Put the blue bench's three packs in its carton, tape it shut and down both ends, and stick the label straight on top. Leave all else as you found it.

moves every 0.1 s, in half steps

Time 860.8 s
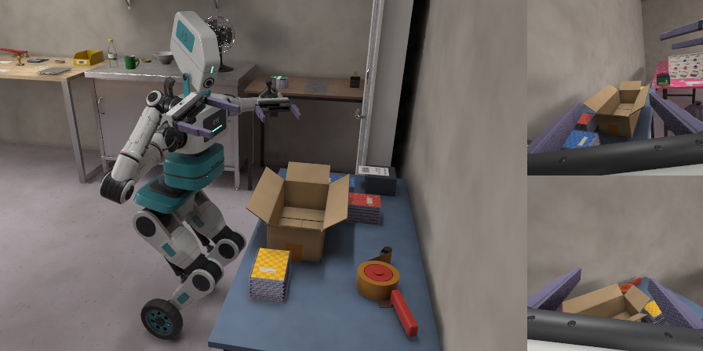C525 R475597564584507447447531421128e389650560 L521623653518507402402500482128e519643790

hold
R500496500 L500496500
R500488500e500488500 L500488500e500488500
R500478500e500480500 L500478500e500478500
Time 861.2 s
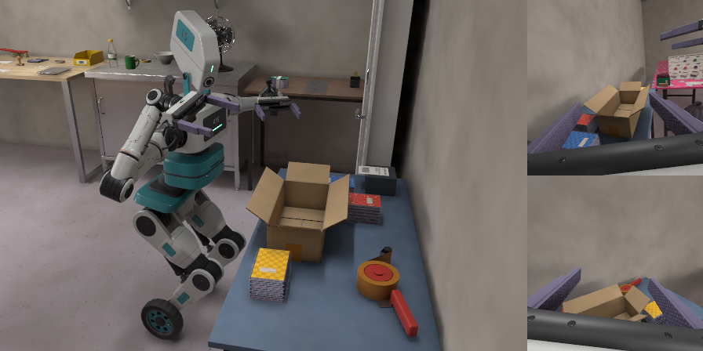C525 R475595564584507447447531421128e389648560 L521621653518507402402500482128e519642790

R500468500e500470500 L500468500e500468500
R500460500e500458500 L500460500e500460500
R500450500e497448499 L500450500e502454499
R500448500e497446499 L500448500e502452499
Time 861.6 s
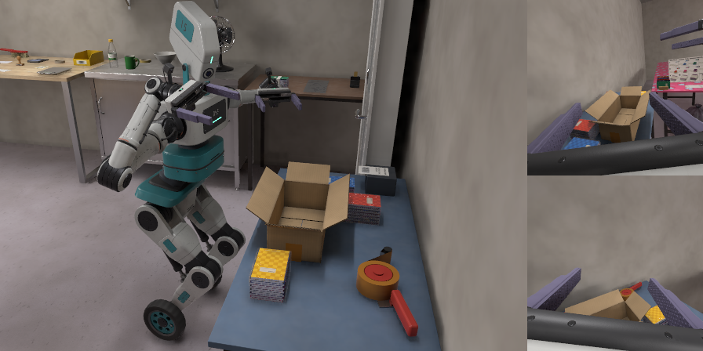C525 R475585564584507447447531421128e389639560 L521611653518507402402500482128e519633789

R500454500e498454501 L500454500e500456500
R500460500e500462500 L500460500e500458500
R500460500e502462499 L500460500e500460500
R500462500e500462500 L500462500e500462500
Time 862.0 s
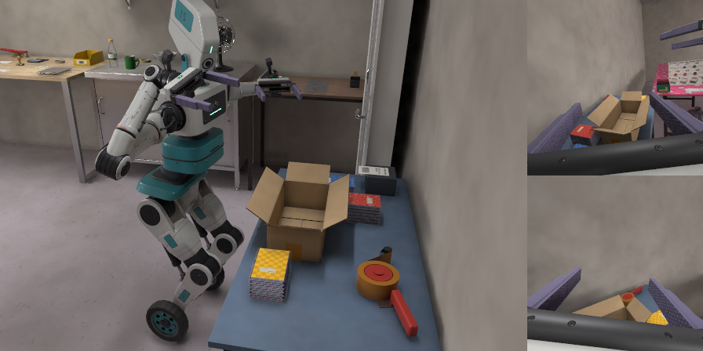C525 R475576564584507447447531421128e389629560 L521602653518507402402500482128e519624789

R500464500e500464500 L500464500e500462500
R500466500e500466500 L500464500e500464500
R500468500e500468500 L500468500e500468500
R500466500e500468500 L500468500e500468500
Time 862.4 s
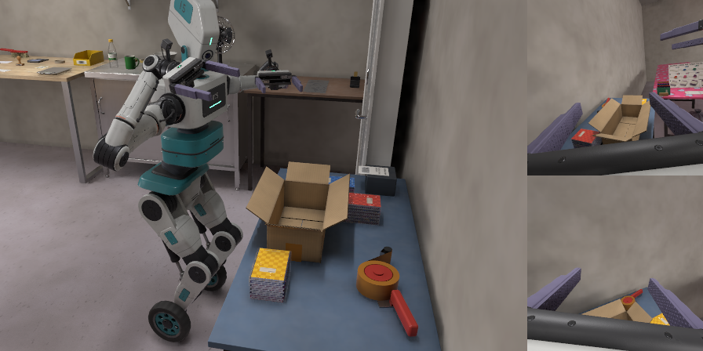C525 R475569564584507447447531421128e389622560 L521594653518507402402500482128e519616789

R500462500e500464500 L500464500e500464500
R500460500e500460500 L500460500e500460500
R500464500e500464500 L500462500e500462500
R500466500e500466500 L500464500e500464500
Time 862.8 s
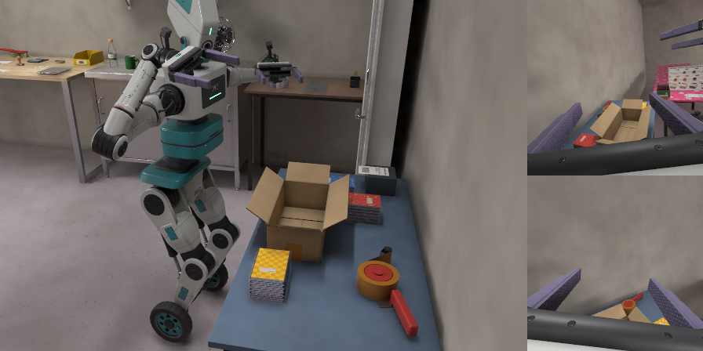C525 R475560564584507447447531421128e389613560 L521586653518507402402500482128e519607789

R500466500e500466500 L500466500e500466500
R500466500e500466500 L500466500e500466500
R500466500e500466500 L500466500e500466500
R500468500e502468499 L500468500e498468501
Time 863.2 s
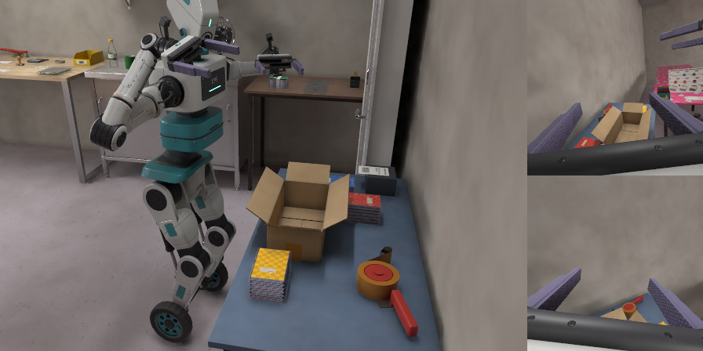C525 R475553564584507447447531421128e389606560 L521578653518507402402500482128e519600789

R500468500e500470500 L500470500e500470500
R500472500e503474501 L500472500e498470501
R500480500e505484502 L498478501e499474503
R500490500 Le497484504
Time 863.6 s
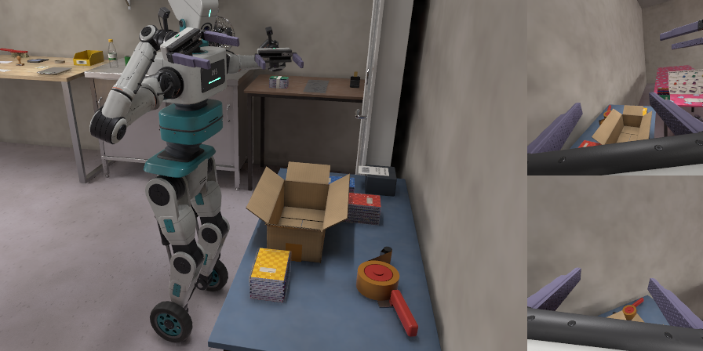C525 R475548564584507447447531421128e389600560 L520573654518507402402500482128e519593790

hold
hold
L502498499
hold
hold
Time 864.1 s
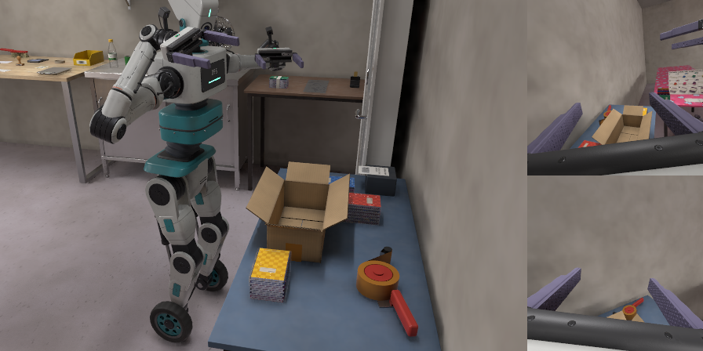C525 R475548564584507447447531421128e389600560 L521573653518507402402500482128e518593790

L500496500
L503490501496500500500
L505482502492498502500
L509472505487498502500e495496504
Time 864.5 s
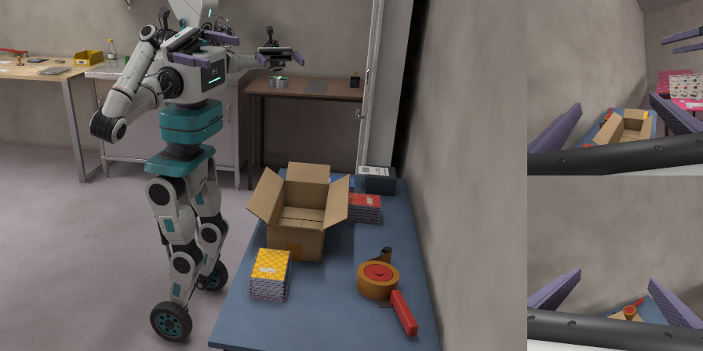C525 R475547564584507447447531421128e389600560 L521570654519503402402499481128e518593790

L507462505483500501500e494494510
L507454510481502502500e491492513
L504446513479504501500e490494511
L498442514476506500500e490494516
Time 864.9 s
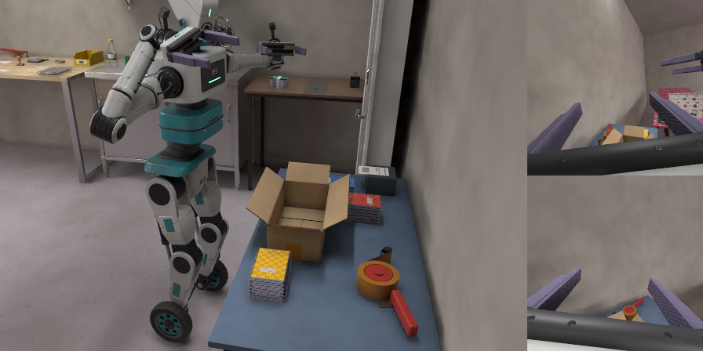C525 R475547564584507447447531421128e389600560 L522559656517488402402495483128e517592793

L491442518474508501500e489496514
L484446521476514500500e486498518
L474454524481518498500e484496519
L466464525485522496500e484498519
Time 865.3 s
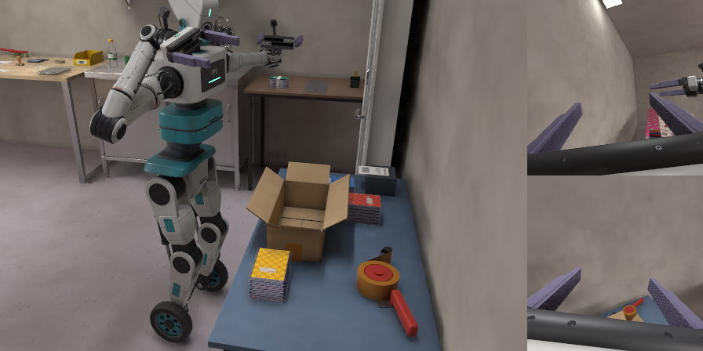C525 R475547564584507447447531421128e389600560 L518548661506473404400493496128e514590796

L458480524492526497500e482494522
Re500500500 L453502522503528496500e481494520
L455522522512528497500e481492520
Re502500499 L460550519523526498500e479494521
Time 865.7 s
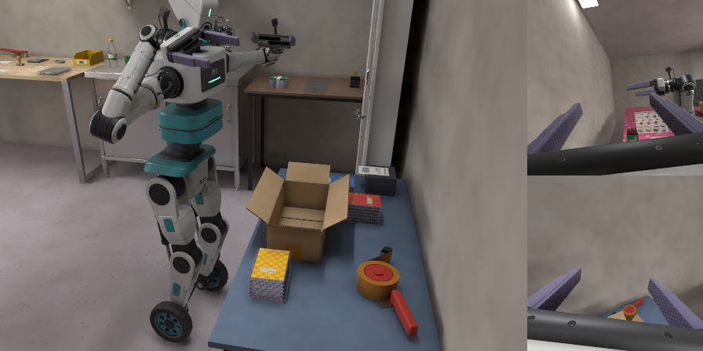C525 R475547564584507447447531421128e389600560 L508551666485477404401495516128e509589801

R500500500 L468570522533522500500e479492521
L485592525543514502500e476494525
L504610531551506504500e475492521
L523624540559496507500e475492521
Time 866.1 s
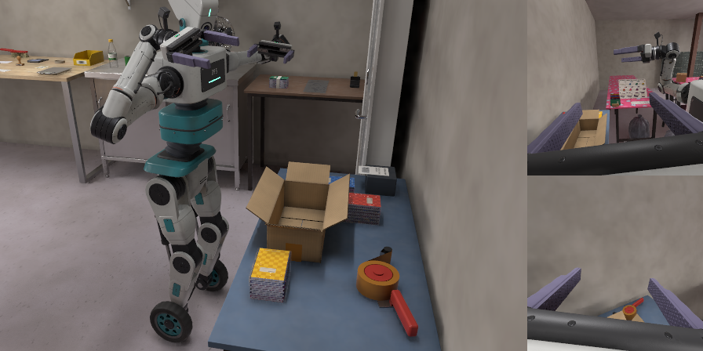C525 R475548564584507447447531421128e390600560 L506572672477510403403486522128e504588806

L544630550562486510500e476496520
L563630563563474512500e476496518
L580624579563464512500e478496515
L590614595562456513500
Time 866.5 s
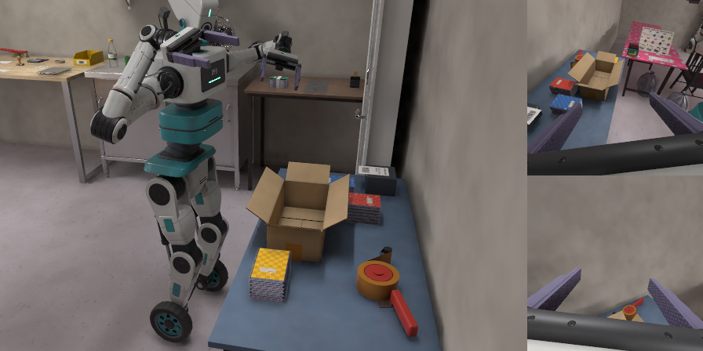C525 R475548564584507447447531421128e390600560 L521600687494552415404474491128e498587811

L595602605557448513500
L595584614551442509500
L590568623546438507500
L582552625540436505500
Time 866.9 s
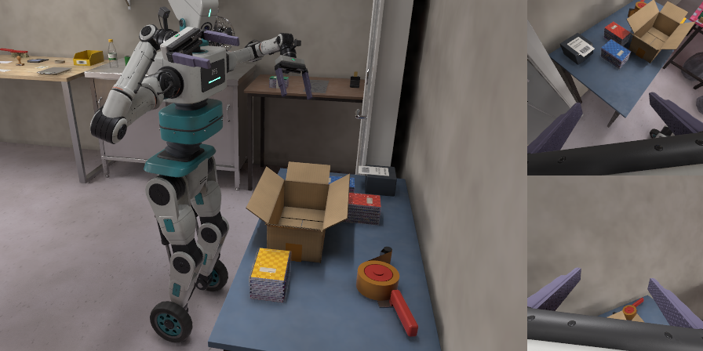C525 R475548564584507447447531421128e390600560 L541618713521579443422479442128e492587814

L573536620535438503500
L562524615527442500500
L550516605521448499500
L539508590519454498500
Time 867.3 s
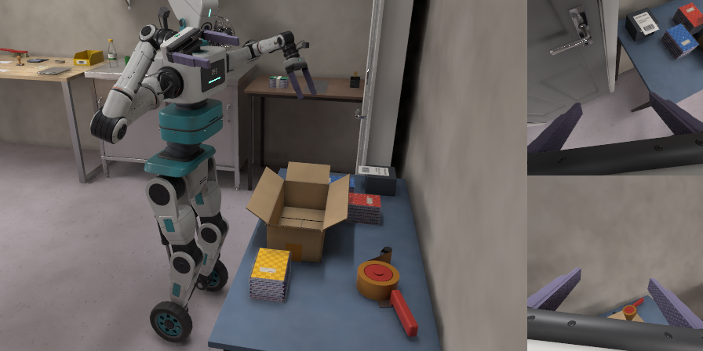C525 R475547564584507447447531421128e390600560 L554623738539588472453493412128e488587816

L529504575514462498500
L521500557510472497500
L512500539508480498500
L506500522
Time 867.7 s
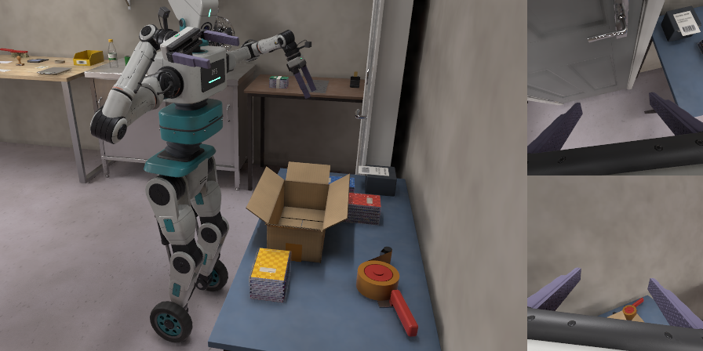C525 R475547564584507447447531421128e390600560 L558623749545588486472499404128e487587817

L503500505502496499500
hold
hold
hold
hold
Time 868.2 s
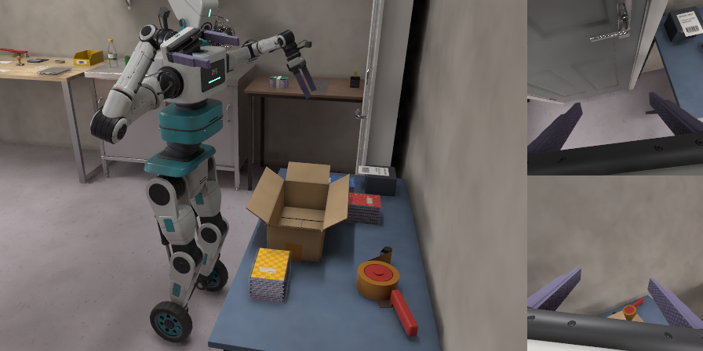C525 R475548564584507447447531421128e390600560 L558623749545588487473500404128e487587817

R503502501501500502500 L500500500
R508506503500498504500
R512512503501496506500
R517518503500496509500
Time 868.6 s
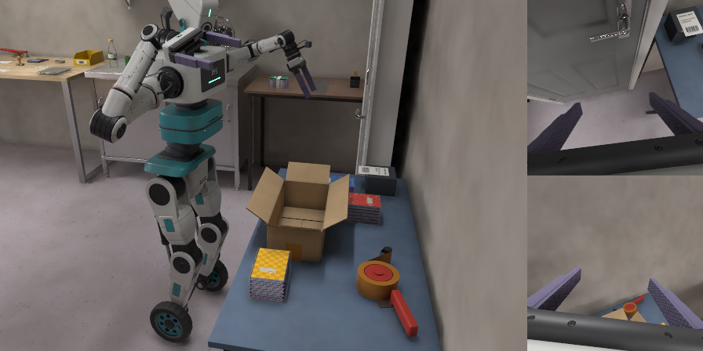C525 R477549564585510448448530420128e389599560 L558623749545588487473500404128e487587817

R522522505501494511500e508494498
R526524508500494513500e513496494
R528530507501494515500e509492496
R528536507501492517500e505494497
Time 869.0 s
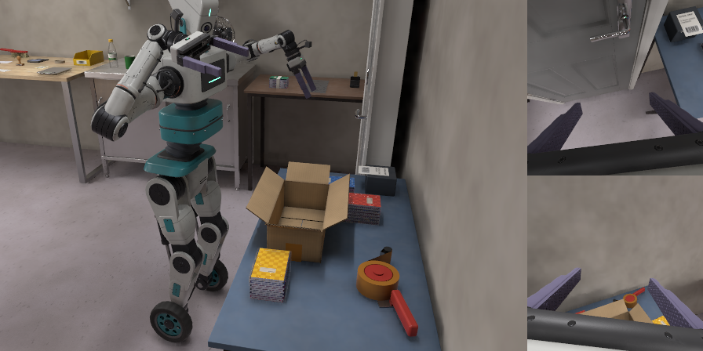C525 R483556566586520452448524418128e391597560 L559623749545588487473500404128e487586817

R530540508501490520500e505492497
R530544508501492520500e508486498
R530548508501492521500e507488497
R528552507500490524500e504486498
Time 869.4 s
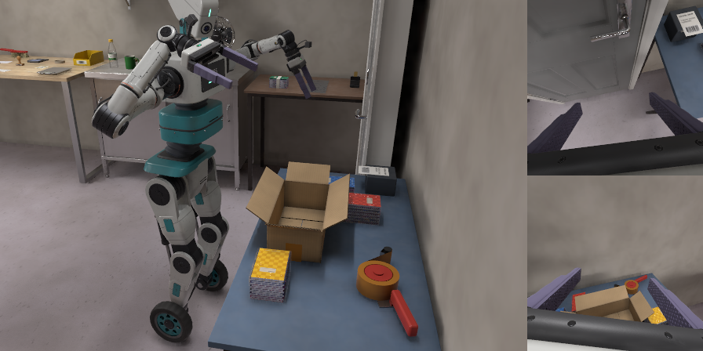C525 R489566567584534458451517415128e392595559 L559623749545588487473500404128e487587817

R525556506500492524500e504484498
R521560503503492525500e504486498
R521562501503492525500e504486498
R515564499503494525500e505488497
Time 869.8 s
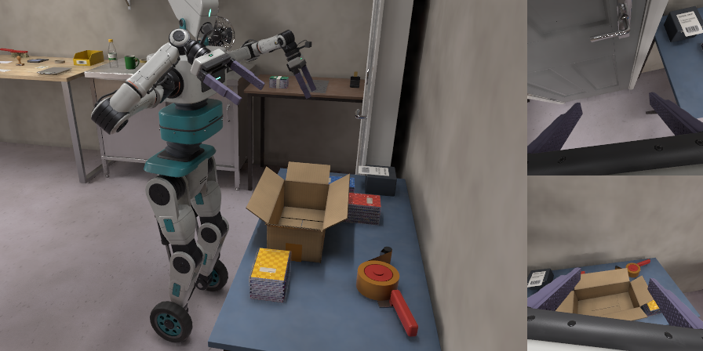C525 R494579568578550463453509412128e392592559 L559623749545588487473500404128e487587817

R510566497504494527500e503488496
R505566496504494527500e499488498
R501566493505496524500e495488498
R497566493507496523500e492490502
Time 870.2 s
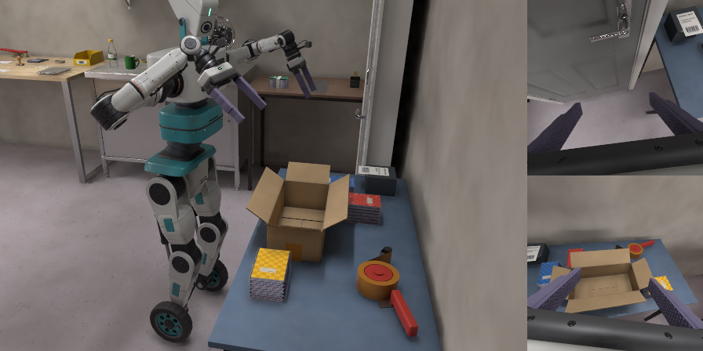C525 R495594566568566468455503411128e392589559 L558623749545588487473500404128e487586817

R494564492507498523500e494492501 Le500500500
R489564492506498522500
R486558489505498520500
R484558490508500521500
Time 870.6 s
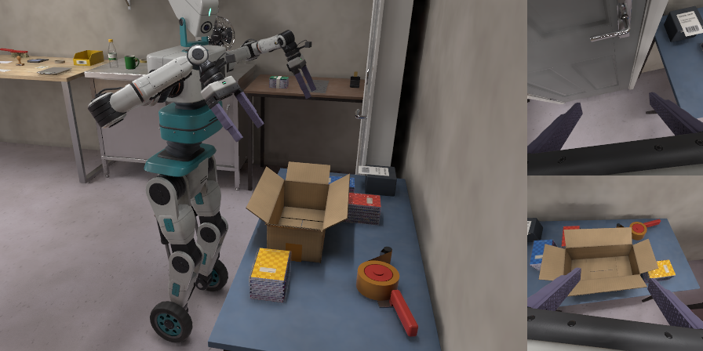C525 R492607564557578473456500410128e391588559 L558623749545588487473500404128e487586817

R485552492507500519500
R486548493505500515500
R484540494506500513500
R484536494506500513500
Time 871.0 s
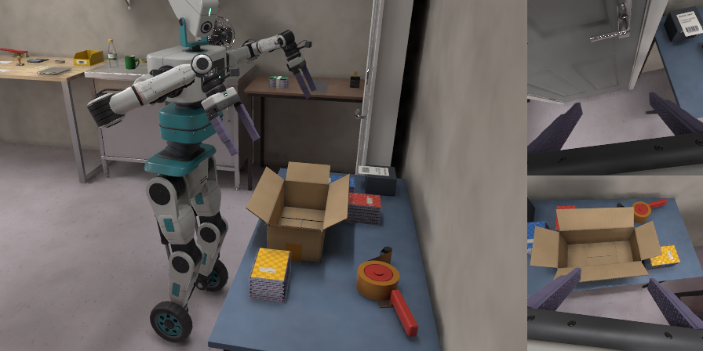C525 R489617563548585477456500410128e390588559 L558623749545588487473500404128e487586817

R486530493505500511500
R489526496503500507500
R490518498503500505500
R493512499502500504500
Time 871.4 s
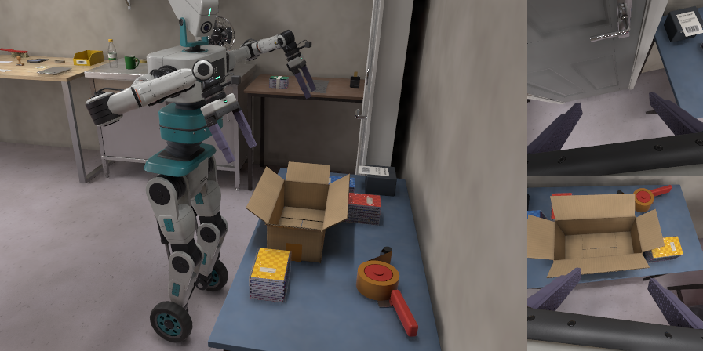C525 R487622562543588479456500410128e389587560 L558623749545588487473500404128e487586817

hold
R500502500
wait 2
R500498500 L500498500
B497500494
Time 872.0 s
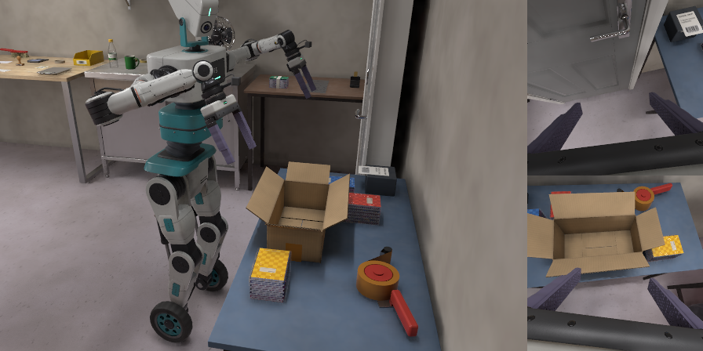C525 R487623562543588479456500410128e388587560 L558623749545588487473500404128e487586817

B491500482
R497498499 L499498498 B484500465
B477501451
R495498498 B471502440
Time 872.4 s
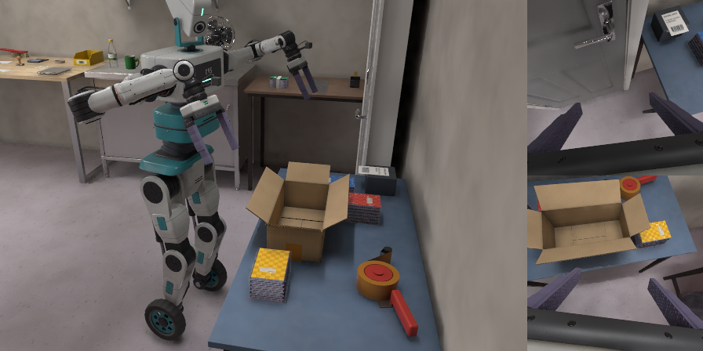C525 R468623559540588475448500415128e370587566 L558623738543588483464500407128e493586812

L500498500 B468502434
L500498500500502500500 B468502432
R500500500501502502500 B470502435
B473502442
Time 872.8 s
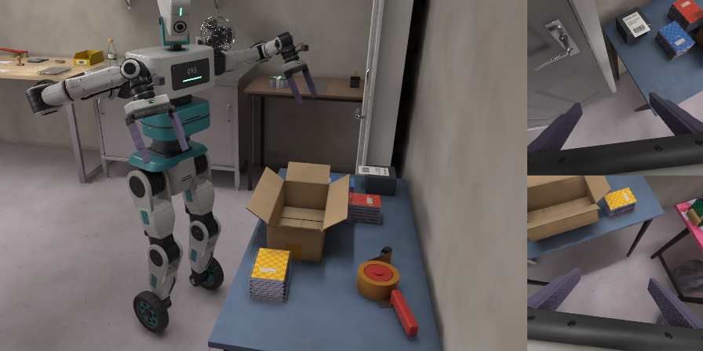C525 R426622558534588468431500427128e332587585 L551622716539588474445500417128e503586801

R503500501500500500500 B478501453
B484500467
R502502499 L501502502 B492500483
R504502498 L501502502 B498500492
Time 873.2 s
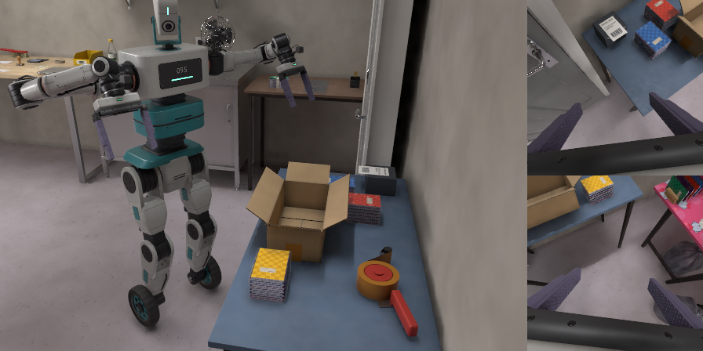C525 R405622562531588464424500435128e314587599 L545622705536588470436500423128e507586795

R506504499 L503504501 B501500487
R502502499 B501500473
R496500500 L497498499 B500500459
R496498500 B500500448
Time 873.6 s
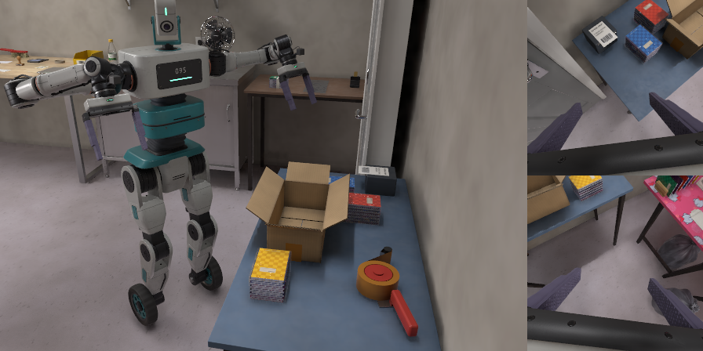C525 R394623561527588462419500441128e306587605 L545623694533588468430500428128e513586787

L499498498 B500500439
L501500497 B500500432
B499500428
R498500501 B499500427
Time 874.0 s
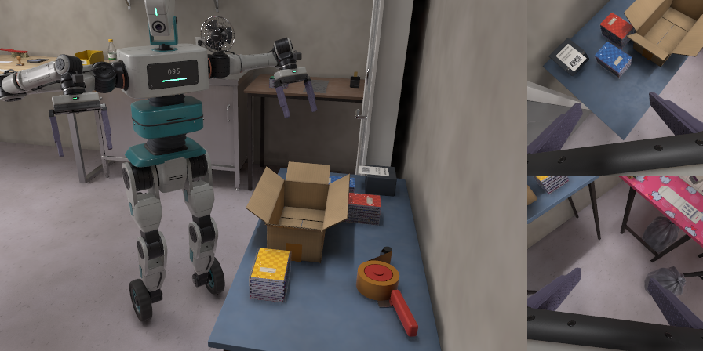C525 R364622565519588457409500459128e287587626 L539622664526589462417500444128e527586761

R498500501 B500500428
B500500432
B500500439
B500500449
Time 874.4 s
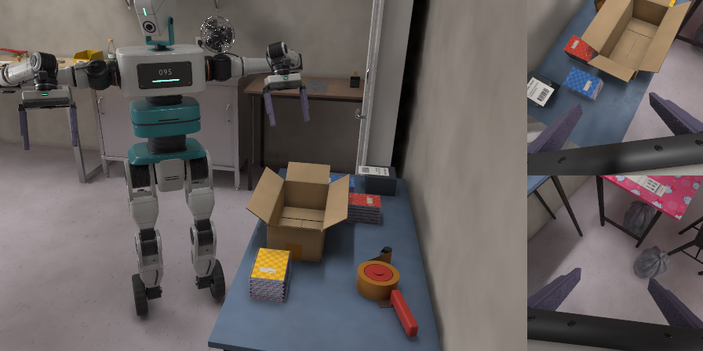C525 R335622575510588454402500478128e272586651 L526622636518589457408500462128e535586733

B500500460
R502500499 B500500473
L501500502 B500500486
R504500498 L502502504 B502500496
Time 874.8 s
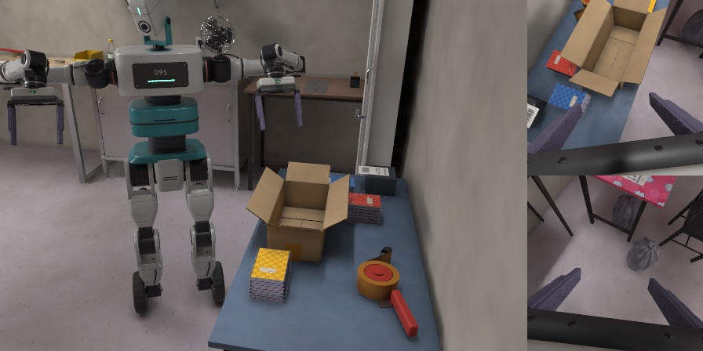C525 R323623582506588453401500487128e267587662 L519622625514589456404500470128e536586721

B508500500
L502502499 B517500501
L502502495500498500500 B525500500
B532500499
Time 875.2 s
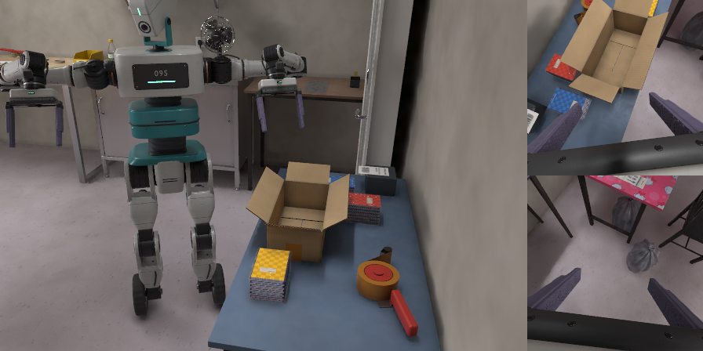C525 R325622575506588453401500487128e269587655 L521622619514588455405500470128e538586716

R500502500 L500502500500500500500 B539500499
B546500500
B552500500
B557500499
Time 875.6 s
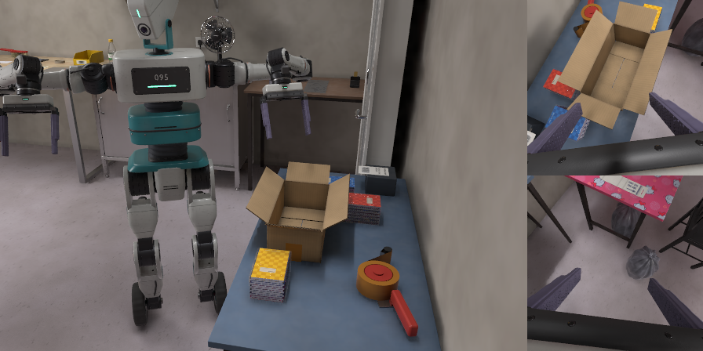C525 R329622556506588453401500487128e273587636 L525623600514588455405500470128e542586697

B561500499
B565500500
B568500500
B569500499
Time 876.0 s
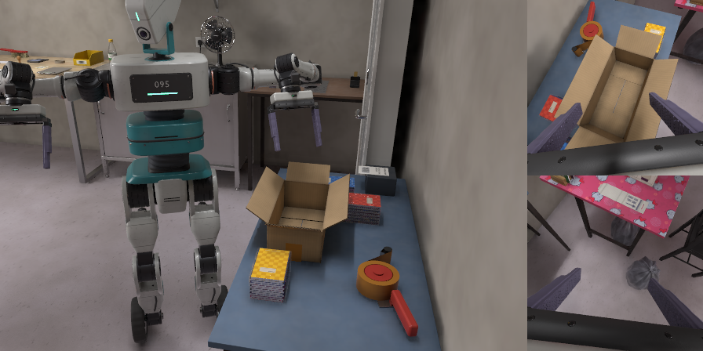C525 R335623529506588453401500487128e279587609 L531623572514588455405500470128e548586668

B569500499
B569500499
B569500499
B567500500
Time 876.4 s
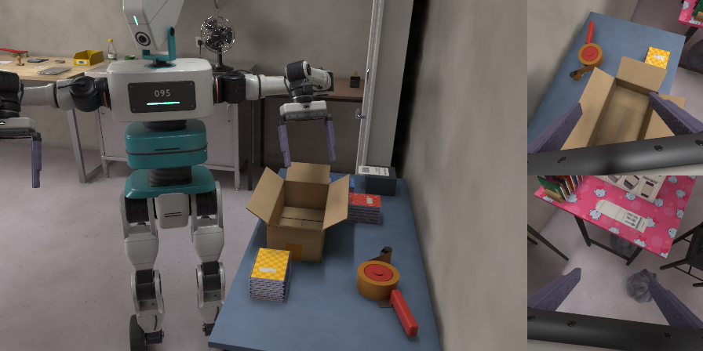C525 R341623499506588453401500488128e285587579 L537623541514588455404500470128e555586638

B563500500
B559500499
B554500499
B549500500
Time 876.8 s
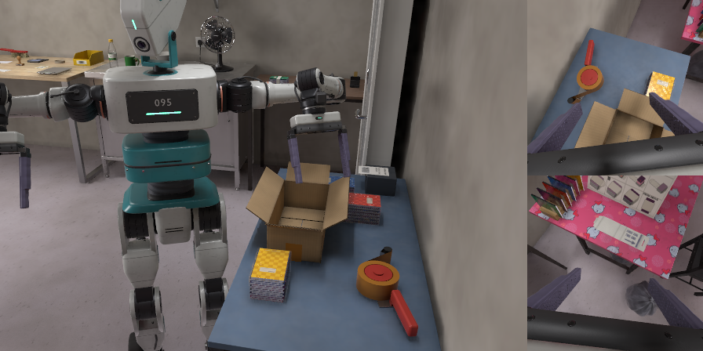C525 R347623473506588453401500488128e291587553 L543623515514588455404500471128e560586612

B543500500
B536500500
B528500500
B521500500
